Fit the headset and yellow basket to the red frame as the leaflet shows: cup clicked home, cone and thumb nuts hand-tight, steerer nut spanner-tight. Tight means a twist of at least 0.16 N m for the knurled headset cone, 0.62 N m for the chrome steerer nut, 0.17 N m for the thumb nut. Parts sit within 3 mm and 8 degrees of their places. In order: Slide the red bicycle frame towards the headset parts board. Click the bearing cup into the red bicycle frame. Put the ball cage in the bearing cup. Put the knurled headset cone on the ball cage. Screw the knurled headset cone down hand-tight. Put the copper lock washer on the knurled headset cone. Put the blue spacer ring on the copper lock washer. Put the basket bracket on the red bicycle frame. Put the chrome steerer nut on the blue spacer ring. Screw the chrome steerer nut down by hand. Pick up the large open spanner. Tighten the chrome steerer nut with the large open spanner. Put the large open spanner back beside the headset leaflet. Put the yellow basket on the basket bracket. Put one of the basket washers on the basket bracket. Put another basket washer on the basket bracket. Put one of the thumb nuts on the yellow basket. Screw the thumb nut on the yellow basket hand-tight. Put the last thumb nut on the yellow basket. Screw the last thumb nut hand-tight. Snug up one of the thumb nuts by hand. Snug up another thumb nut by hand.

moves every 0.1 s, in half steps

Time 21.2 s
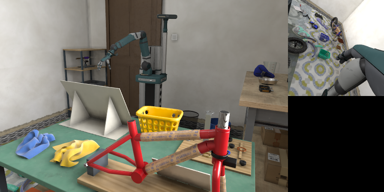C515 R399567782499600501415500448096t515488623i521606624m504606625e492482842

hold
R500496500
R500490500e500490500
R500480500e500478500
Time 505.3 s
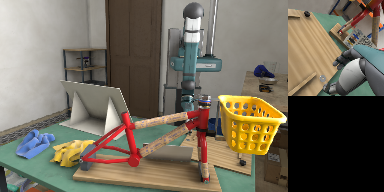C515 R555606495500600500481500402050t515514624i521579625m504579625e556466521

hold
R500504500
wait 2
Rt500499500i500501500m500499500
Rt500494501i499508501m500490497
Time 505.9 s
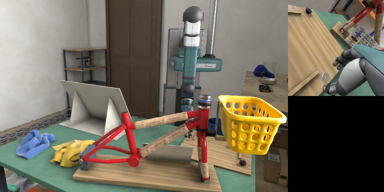C515 R555609495500600500481500402050t515514624i521579625m504579625e556468520

Rt500484501i497515501m500472479
Rt500478499i495523499m501466459
Rt500480497i495516498m502477460
Ri497511497m502490473
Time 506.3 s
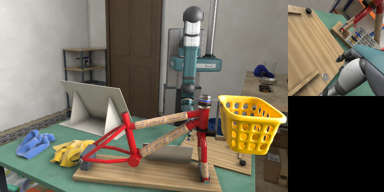C515 R555609495500600500481500402065t515494624i517602625m506545589e556468520

Rt500494499m501498487
Rt500497500m500499493
hold
hold
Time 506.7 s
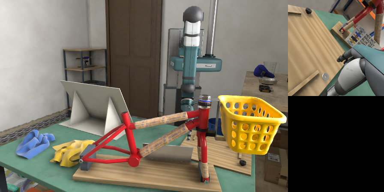C515 R555609495500600500481500402071t515487623i516603625m506543575e556468520

hold
Rt500512502i499488501
Rt500514502
Rt500513501i500489499
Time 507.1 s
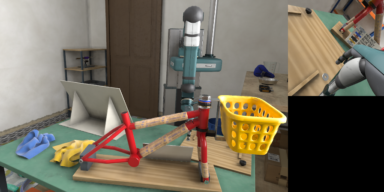C515 R555609495500600500481500402055t515497624i515592626m506543575e556468520

Rt500509500i500492491
Ri500490485
Ri501489484
Rt500499497i502490489
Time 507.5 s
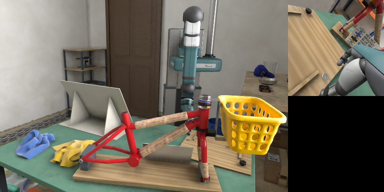C515 R555609495500600500481500402041t515504625i516578610m506543575e556468520

Rt500504494i501490496
Rt501510486i501491499
Rt500511483i500495500
Rt500509487i500497500
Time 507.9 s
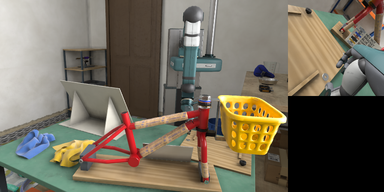C515 R555609495500600500481500402026t516515610i517569608m506543575e556468520

Rt500509493i500499500
Rt501510498
Rt501503499i501495498m500500499
Ri500499500
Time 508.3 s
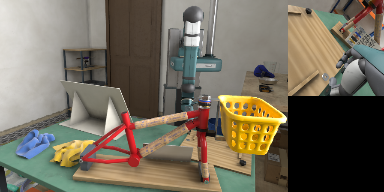C515 R555609495500600500481500402017t517523606i517567607m506543574e556468520

Rt500501500i500499500
Rt500505499i500496499m500500498
Rt501504500i500501500m500500501
R500508500
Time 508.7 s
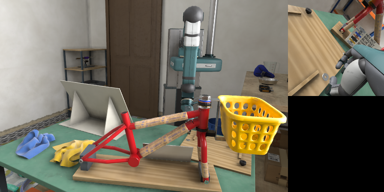C515 R555609495500600500481500402013t517526606i517566607m506543573e556468520

R500520498t500500501
R499534496m500501500
R499542494
R499542496
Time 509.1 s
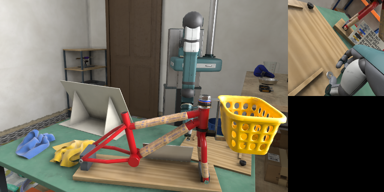C515 R555617494500600500481500402015t517526607i517568608m506544574e556475518

R500534498
R500522500
hold
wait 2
Rt500505500i500496501
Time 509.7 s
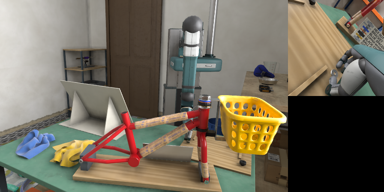C515 R555620494500600500481500402015t517526607i517568607m506544574e555480517

hold
Rt501505500i501495501
Ri501495500
Ri501495500
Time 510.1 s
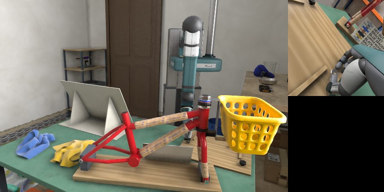C515 R555620494500600500481500402007t518531607i518563608m506544574e556479517

Rt500497500i500495500
Rt500498499i500499499
Rt500500499i500501500
Rt500502500
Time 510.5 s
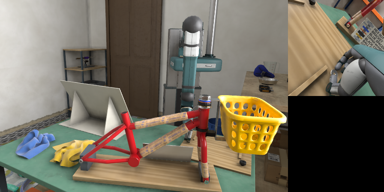C515 R555620494500600500481500402008t518529606i518561607m506544574e556480517

Rt500499501i500504501
Rt500497502i500505501
hold
Rt500497502
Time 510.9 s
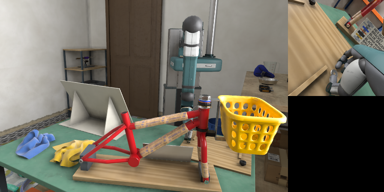C515 R555620494500600500481500402011t518529607i519565608m506544574e556479517

Rt499497502i499502500
Rt499496502
hold
Rt500496501
Rt500496501
hold
R500504502t500497500
hold
Rt500498499
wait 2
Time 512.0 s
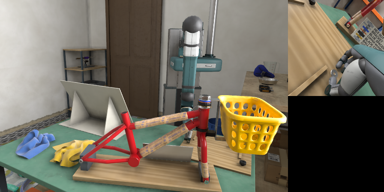C515 R555620494500600500481500402016t517525606i518567607m506544574e555480517

Rt500502501i501499501
Rt500503501
Rt500505500i500495500
hold
Rt500504499i499495500
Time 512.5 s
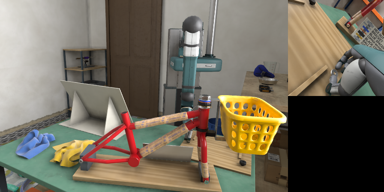C515 R555620494500600500481500402009t517529606i518563607m506544574e556480517

Ri500496501
Rt500502500i500496501
Ri500498500
Rt500500499
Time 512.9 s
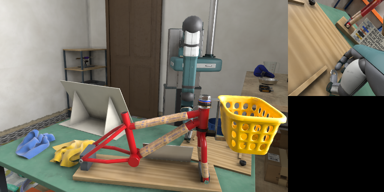C515 R555620494500600500481500402007t517530607i518561608m506544574e556479517

Rt501502498i501497498m500500497
hold
Rt501503499i501496499m500500497
Rm500500497
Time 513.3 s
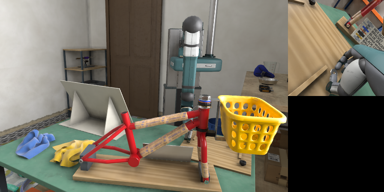C515 R555620494500600500481500402007t518531606i518561607m506544571e555480517

Rt499503499m500500497
Rm500500497
hold
R500494500m500500497
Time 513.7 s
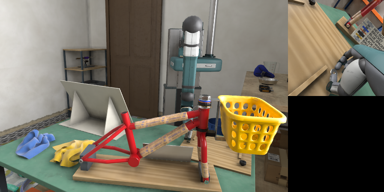C515 R555620494500600500481500402006t518531607i518561608m506544568e555480517

R500474500
R500446500
R498418500
R498400500
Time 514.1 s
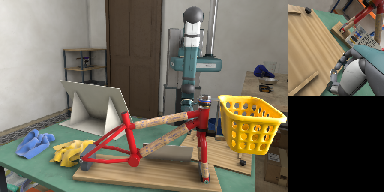C515 R555607494500600500481500402006t518531607i518561608m506544565e556469520

R500394500
R500392500
R500390500
R502390498
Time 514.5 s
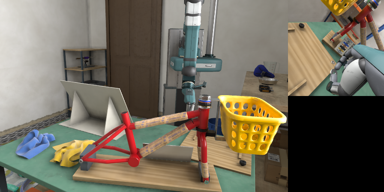C515 R555584494500600500481500402006t518531607i518561608m506544565e558447532

R504388491
R508390480502496500500
R514396468502494500500
R518404451502494500500
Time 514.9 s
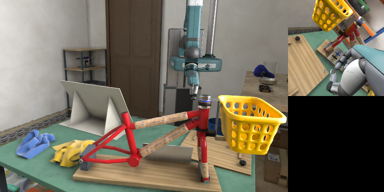C515 R557561489500600500483500401006t518531607i518561608m506544565e563429549

R525412435504492499500
R531426422504490499500
R535440413504490499500
R538454406504490499500
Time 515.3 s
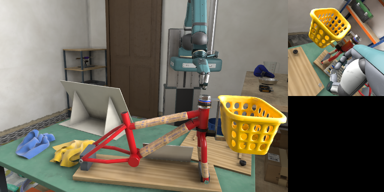C515 R563547473500600503490503401006t518531607i518561608m506544565e567424555

R542466399504490499500
R544472397504490499500
R544476397502490500500
R542478397502490500500
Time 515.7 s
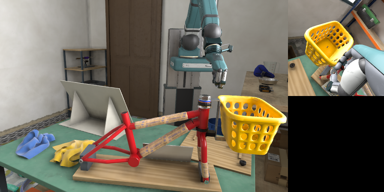C515 R571541452500600507497507400006t518531607i518561608m506544565e570430547

R542478397502492500500
R542482397504492499500
R542492399504494499500
R536520411502494500500
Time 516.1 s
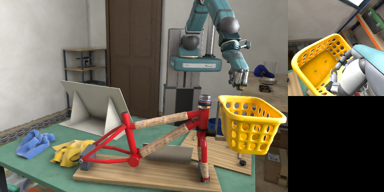C515 R580538431500599511503511401006t518531607i518561608m506544565e573442534

R527560433500496500500
R516590460
R508602482
R503592495
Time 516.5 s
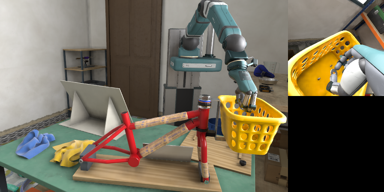C515 R583557423500599511504511401006t518531607i518561608m506544565e575457524

R500572502
R498546502
hold
R500504500
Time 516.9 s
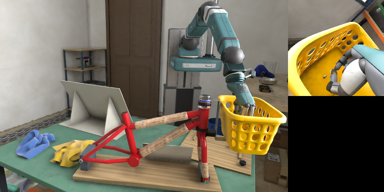C515 R583565423500599510504510401006t518531607i518561608m506544565e575463521

R500500500
hold
R498512498
R497530496
R497546496
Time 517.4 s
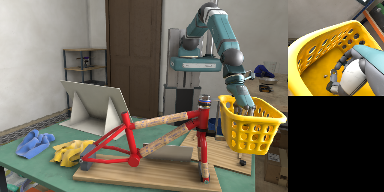C515 R582568423500599510504510401006t518531607i518561608m506544565e575465520

R500546498
R500536500
R500516500
hold
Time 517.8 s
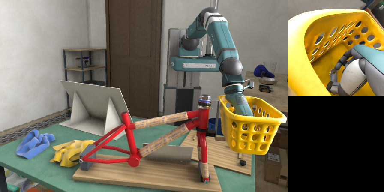C515 R582575423500599510504510401006t518531607i518561608m506544565e575470518

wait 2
R500500500
R500502500
R500506500
R500510500
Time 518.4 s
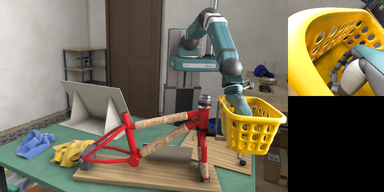C515 R582576423500599510504510401006t518531607i518561608m506544565e575470518

R500512500
R500514500
R500514500
R500510500
